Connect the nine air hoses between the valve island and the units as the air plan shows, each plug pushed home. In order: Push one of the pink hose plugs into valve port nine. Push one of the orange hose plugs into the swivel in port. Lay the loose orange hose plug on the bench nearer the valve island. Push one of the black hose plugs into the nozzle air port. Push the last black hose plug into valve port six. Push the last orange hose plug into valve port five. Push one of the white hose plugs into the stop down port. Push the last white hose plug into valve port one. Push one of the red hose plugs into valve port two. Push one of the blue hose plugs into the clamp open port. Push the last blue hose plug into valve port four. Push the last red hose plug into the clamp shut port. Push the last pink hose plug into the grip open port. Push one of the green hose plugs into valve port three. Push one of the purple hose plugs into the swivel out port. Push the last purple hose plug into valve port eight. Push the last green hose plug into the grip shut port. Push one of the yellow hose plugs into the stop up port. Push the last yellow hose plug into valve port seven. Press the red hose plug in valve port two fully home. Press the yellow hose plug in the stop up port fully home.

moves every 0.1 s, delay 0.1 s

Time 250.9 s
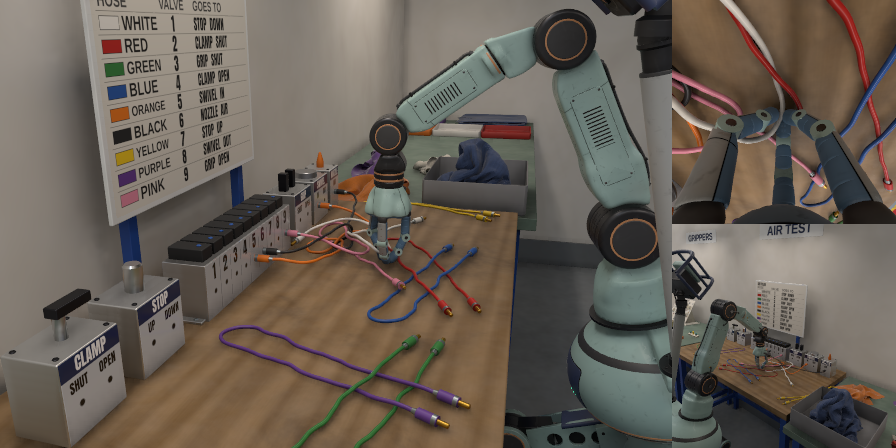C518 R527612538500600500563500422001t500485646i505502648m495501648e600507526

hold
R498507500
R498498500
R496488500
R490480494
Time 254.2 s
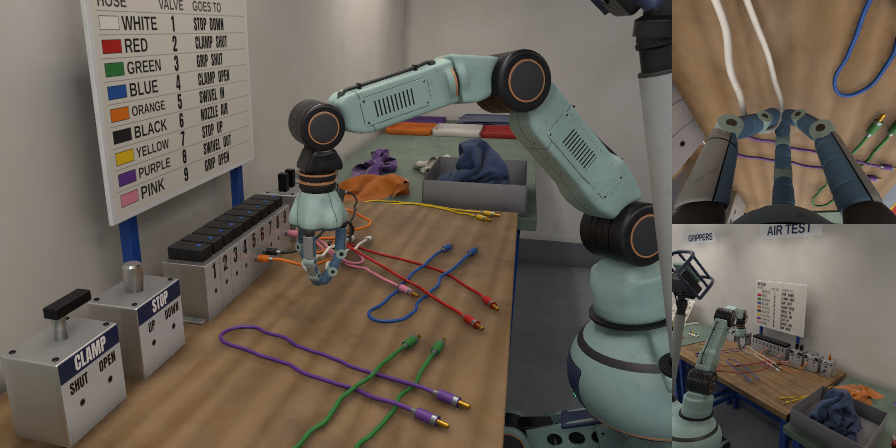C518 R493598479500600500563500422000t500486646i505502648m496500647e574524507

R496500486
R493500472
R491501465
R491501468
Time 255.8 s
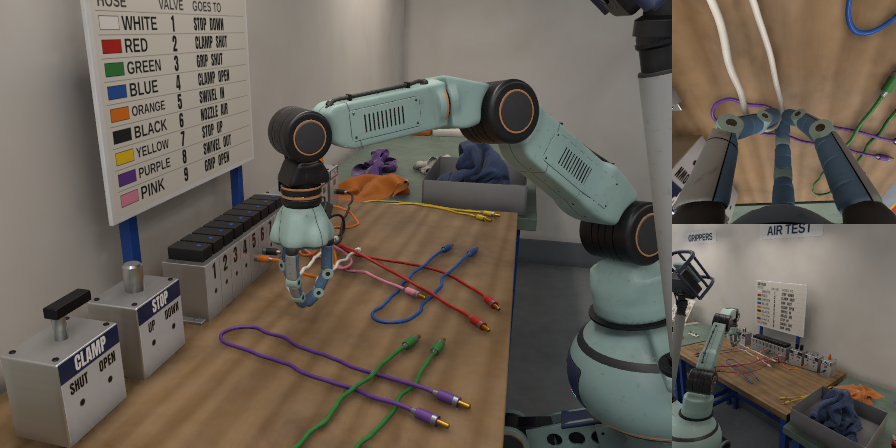C518 R487599455500600500563500422000t500486646i505501648m496500647e565538491

R495501474
R497501484
hold
hold
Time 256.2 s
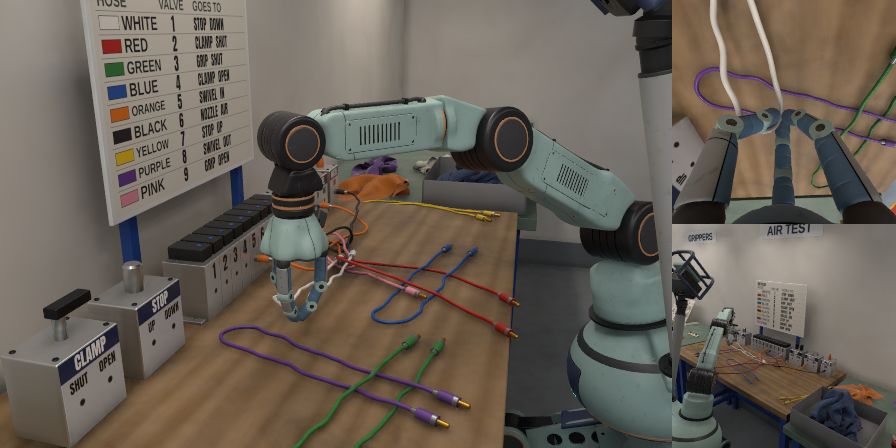C518 R486599446500600500563500422000t500486646i505501648m496500647e562545486

hold
hold
hold
hold
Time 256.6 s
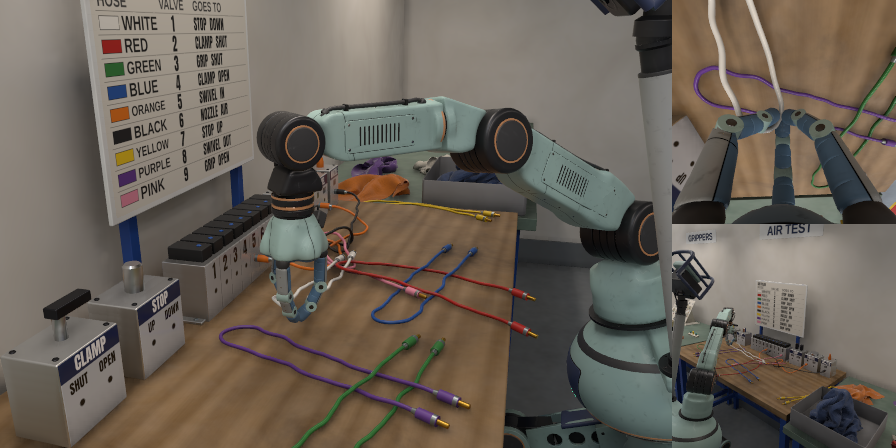C518 R486599446500600500563500422000t500486646i505501648m496500647e562545486

R499500500
hold
hold
hold
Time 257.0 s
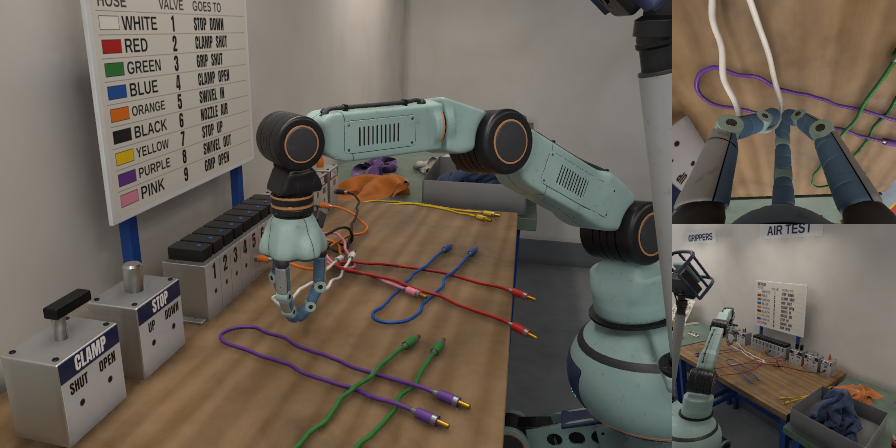C518 R485599446500600500563500422000t500486646i505501648m496500647e562545486

R497499488
R495499478
R497502482
hold
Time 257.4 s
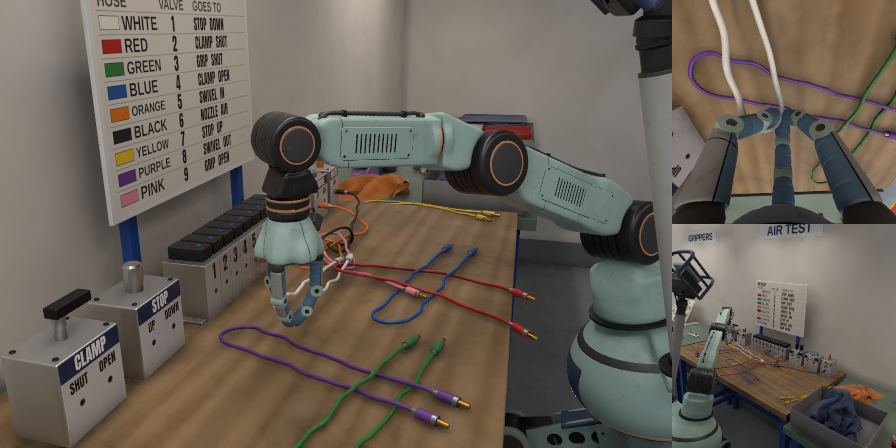C518 R484599440500600500563500422000t500486646i505501648m496500647e559555480

hold
hold
hold
hold
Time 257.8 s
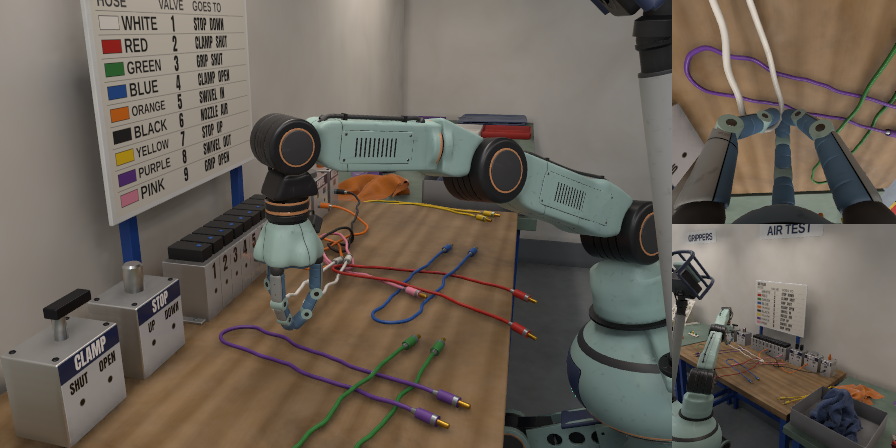C518 R484599440500600500563500422000t500486646i505501648m496500647e559555480

hold
R500500501 B500501500
R501500502 B500502500
R501499503 B500504500
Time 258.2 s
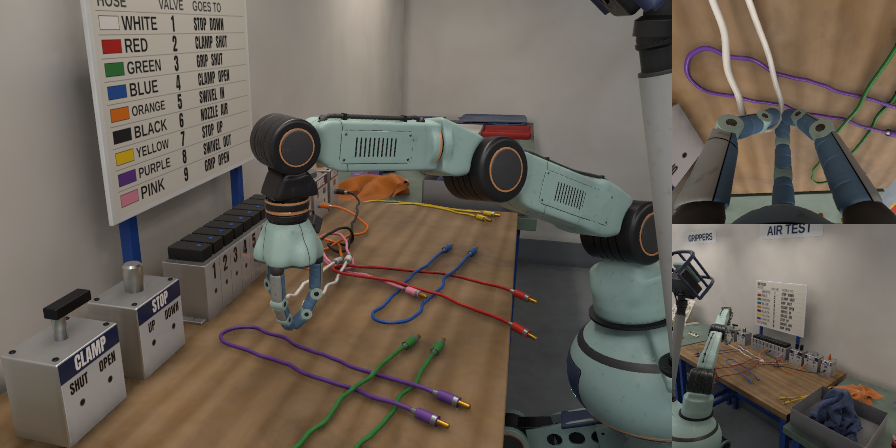C518 R484599440500600500563500422000t500486646i505501648m496500647e559555480

R502499505 B500505500
R502500506 B500506500
R502500507 B500507500
R502500507 B500508500
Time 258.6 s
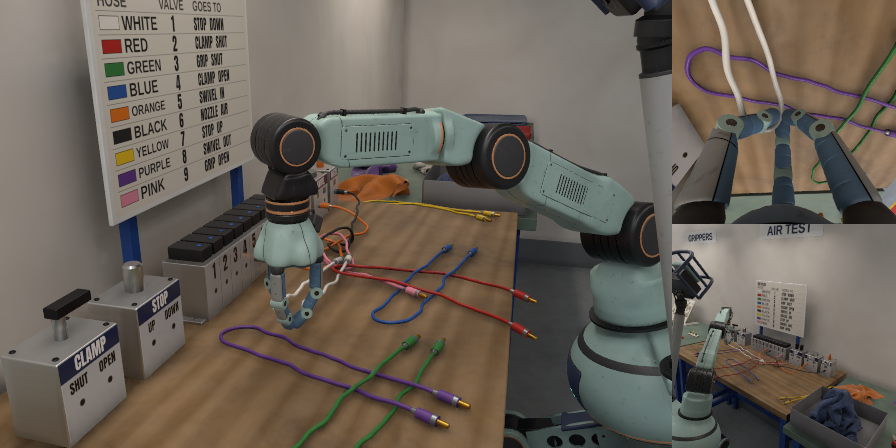C518 R484599440500600500563500422000t500486646i505501648m496500647e560549481

R503500508 B500509500
R503500510 B500510500
R503500511 B500512500
R503499511 B500512500
